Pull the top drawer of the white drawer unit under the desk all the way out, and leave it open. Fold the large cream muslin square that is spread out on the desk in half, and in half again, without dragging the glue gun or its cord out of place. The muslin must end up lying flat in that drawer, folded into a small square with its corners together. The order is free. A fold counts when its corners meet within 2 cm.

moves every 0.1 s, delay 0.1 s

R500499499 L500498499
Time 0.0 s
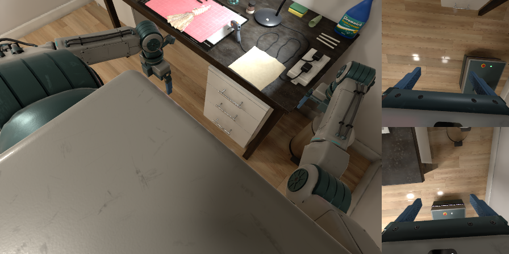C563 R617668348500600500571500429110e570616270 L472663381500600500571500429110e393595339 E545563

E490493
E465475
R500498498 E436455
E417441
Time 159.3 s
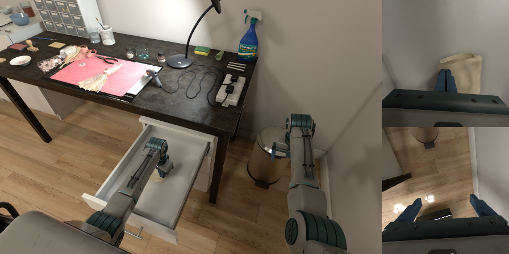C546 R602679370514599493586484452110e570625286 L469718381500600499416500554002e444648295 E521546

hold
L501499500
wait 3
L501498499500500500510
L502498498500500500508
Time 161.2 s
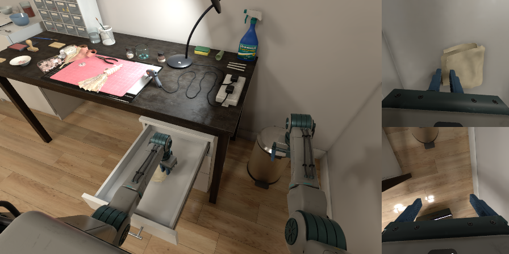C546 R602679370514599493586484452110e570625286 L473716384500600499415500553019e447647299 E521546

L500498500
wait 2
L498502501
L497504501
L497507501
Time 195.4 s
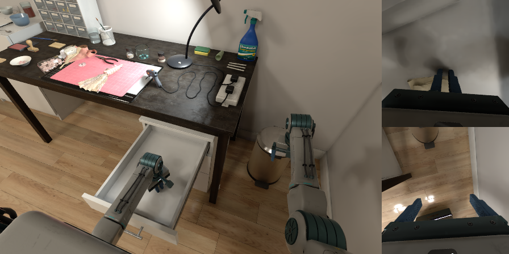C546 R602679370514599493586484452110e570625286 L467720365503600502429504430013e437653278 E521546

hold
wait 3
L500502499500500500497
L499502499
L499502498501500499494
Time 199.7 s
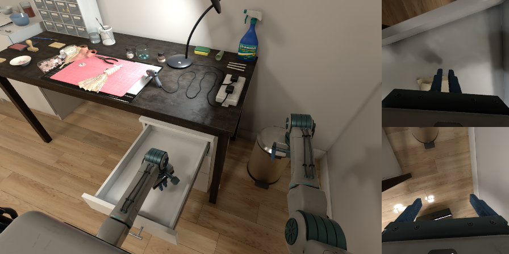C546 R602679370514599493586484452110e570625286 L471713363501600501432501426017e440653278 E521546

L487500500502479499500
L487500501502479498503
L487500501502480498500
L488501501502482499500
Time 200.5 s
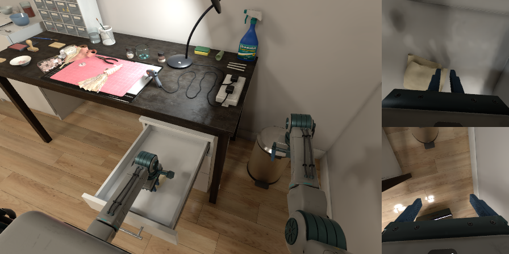C546 R602679370514599493586484452110e571625286 L463716364502600506469506405020e432653276 E521546

L500508500
L500506500
L500504499
L500502499
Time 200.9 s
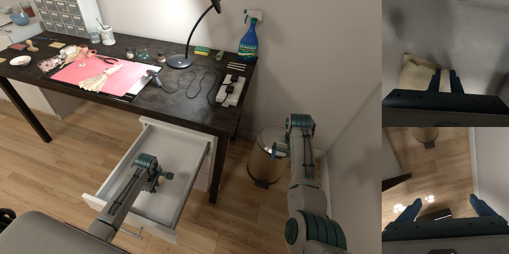C546 R602679370514599493586484452110e571625286 L462719365502600506470506405020e432653276 E521546

hold
L500500499
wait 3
L500501499500500500496
L500501500
L500500501500500500492
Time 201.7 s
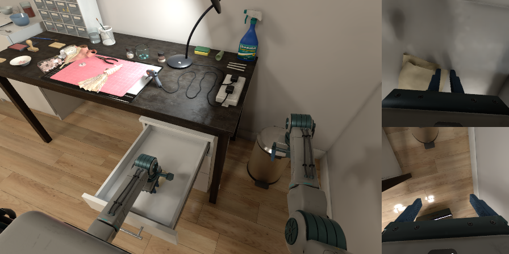C546 R602679370514599493586484452110e571625286 L462720365502600506470506405020e432653276 E521546

L501500502
L501501502500500500497
L501501502
L501501501501500500497
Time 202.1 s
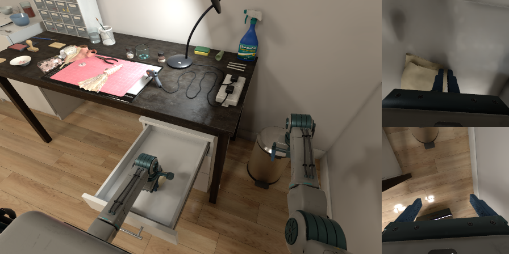C546 R602679370514599493586484452110e571625286 L462720366502600506470507405009e433653277 E521546

L501501502
L500501502
L501501502
L501501502
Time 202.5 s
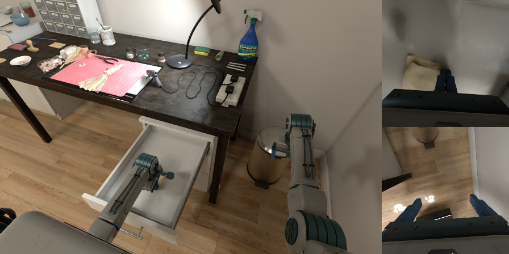C546 R602679370514599493586484452110e571625287 L463720367502600507470508405002e433653278 E521546

hold
L500501501
hold
L500501500501500499500
hold
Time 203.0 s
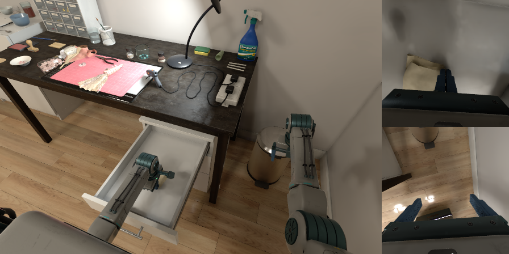C546 R602679370514599493586484452110e571625287 L463720367502600507470508405002e433653278 E521546

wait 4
L499499500
L499498499500500501505
L499497499499500501500
L500496498499500500508
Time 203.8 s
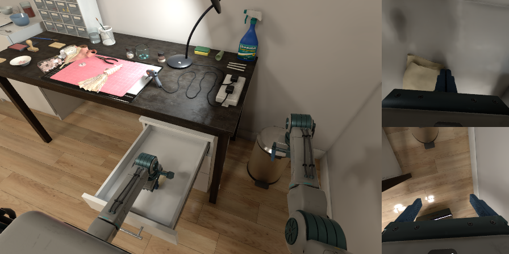C546 R602679370514599493586484452110e571625286 L463720367503600508470508405001e433653278 E521546

L500496497499500500500
L499497496499500500505
L499496496498500501500
L500494497
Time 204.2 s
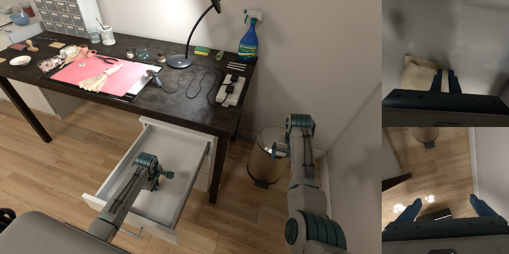C546 R602679370514599493586484452110e571625286 L463719366503600506470507405014e433653277 E521546

L503489499498498501500
L507486501498496501500
L513484505497492501500
L518485508497490501500
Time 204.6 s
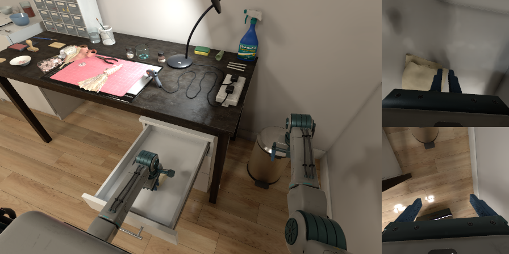C546 R602679370514599493586484452110e571625286 L463716366501600504472504404014e434653278 E521546

L520487509497489500500
L518489508498490500500
L511492504
L505495502
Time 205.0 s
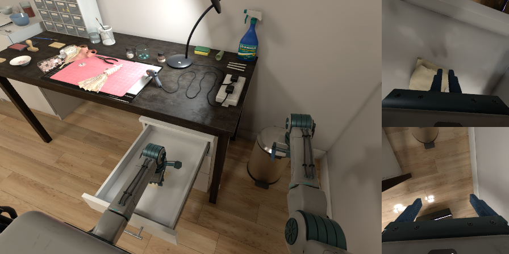C546 R602679370514599493586484452110e570625286 L470712369501600500484501401014e440652283 E521546

L502498499500499500500
hold
hold
L499500499500506500500
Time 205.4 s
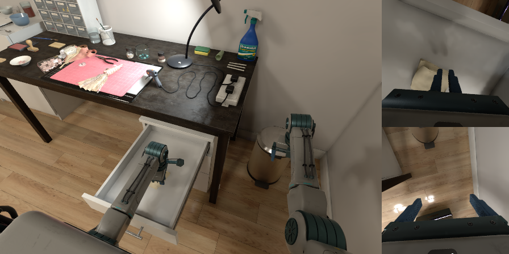C546 R602679370514599493586484452110e571625286 L471711369500600500487500401014e441652284 E521546

L498500498500512500500
L497501497500518500500
L497501496500520500503
L496501496500522500500
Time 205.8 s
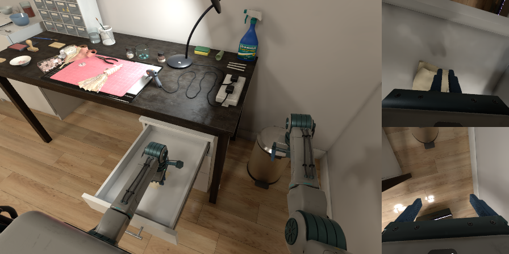C546 R602679370514599493586484452110e570625286 L471712369500600500475500403014e441652283 E521546

L496501497500522500500
L496501497500523500500
L497502497500522500500
L497502496500522500500
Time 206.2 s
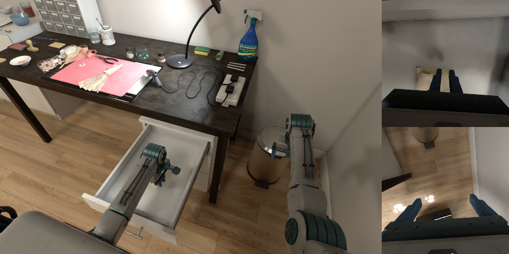C546 R602679370514599493586484452110e571625286 L469712368500600500449500414017e439652283 E521546

L497501496500522500500
L496501497500523500500
L496501497500523500500
L496502497500522500500
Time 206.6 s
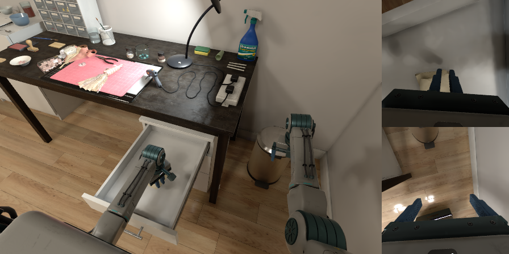C546 R602679370514599493586484452110e570625286 L468713367500600499427500431017e439652282 E521546

L496501496500522500500
L496501496500522500500
L497502496501521500500
L498504497501517500500
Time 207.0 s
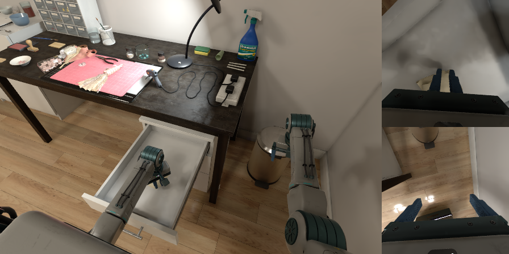C546 R602679370514599493586484452110e571625286 L467714366500600499413499451017e437652281 E521546

L499506498500512500500
L499508499500507500500
L500509499
L500508499
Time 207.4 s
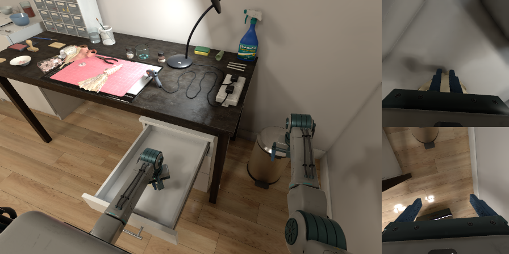C546 R602679370514599493586484452110e571625286 L466717365500600499405500470017e437653280 E521546

L500506499
L500504500
L500503499
hold
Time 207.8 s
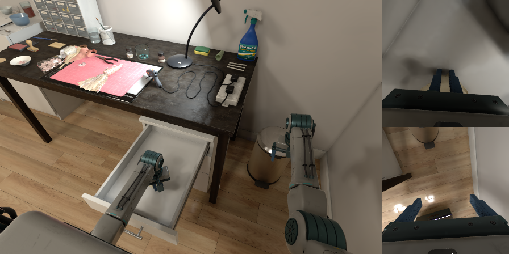C546 R602679370514599493586484452110e571625286 L466720365500600499404500471017e438653280 E521546

L500501499
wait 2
L500501499499500501500
L500501499499500502500
hold
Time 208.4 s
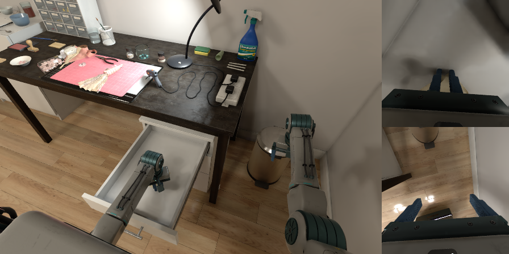C546 R602679370514599493586484452110e571625286 L466720366499600500404499471017e438653281 E521546

hold
hold
L500501499497500499500
L500501499495500498500
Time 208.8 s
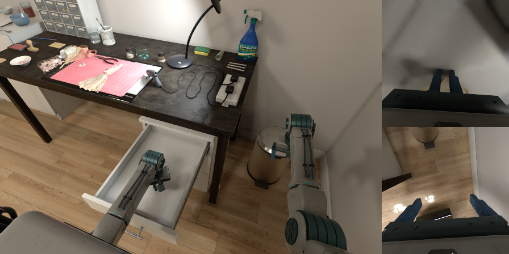C546 R602679370514599493586484452110e571625286 L466720366498600499404498471017e439653281 E521546

hold
hold
hold
L499501498499500500492
L498502498
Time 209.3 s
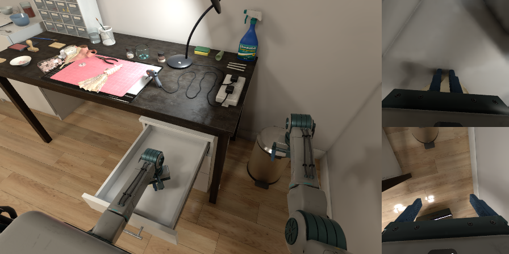C546 R602679370514599493586484452110e570625287 L466720366500600495404498471017e438652283 E521546

L497502498
L496502498
hold
L498502498
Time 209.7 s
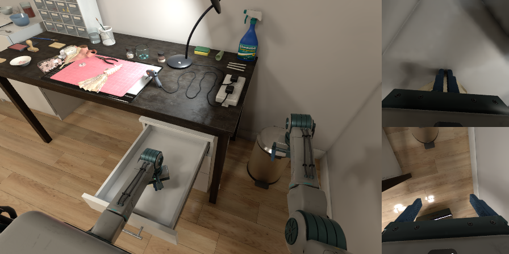C546 R602679370514599493586484452110e570625287 L465720365500600494404498471007e438652283 E521546

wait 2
L499499498
L499496498500499501500
L501492499501497500500
L503487500503495500500
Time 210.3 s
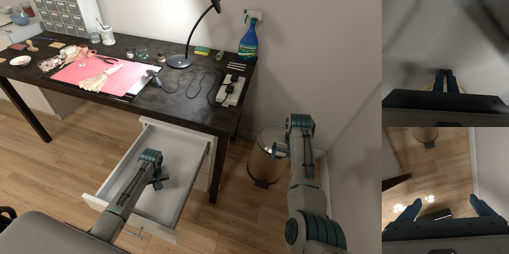C546 R602679370514599493586484452110e570625286 L465720365499600494404498471007e437652283 E521546

L506485502504490499500
L510485504504485500500
L513487506503482500500
L515488507502480500500
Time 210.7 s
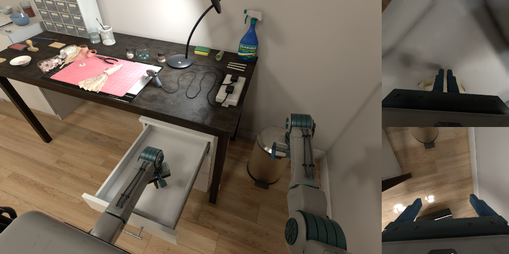C546 R602679370514599493586484452110e571625286 L467715366500600499409500458007e437652281 E521546

L514489507501481500500
L512490506500484500500
L508493504500490500500
hold
